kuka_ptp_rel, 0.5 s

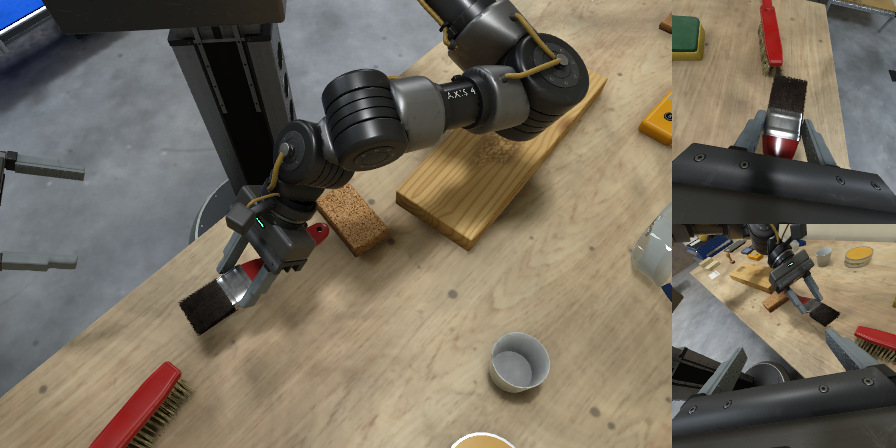R joints 69 38 -57 108 -64 22 -111, 476 -63 199, -16 84 -52, 99 14 -9, 110. L joints 60 43 -60 122 -64 -25 -83, 520 122 94, 41 -56 -72, -80 -60 0, 50. Torso joints 780. Camera 800 298 716, -50 -7 -86, -1 100 -7

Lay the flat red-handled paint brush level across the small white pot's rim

R: PTP_REL {A1 -0.02, A2 0.05, A3 0.00, A4 -0.07, A5 0.00, A6 0.08, A7 -0.09}
L: PTP_REL {A1 2.45, A2 5.27, A3 1.06, A4 2.30, A5 -4.08, A6 -6.95, A7 15.34}
L: GRIP(40.3)
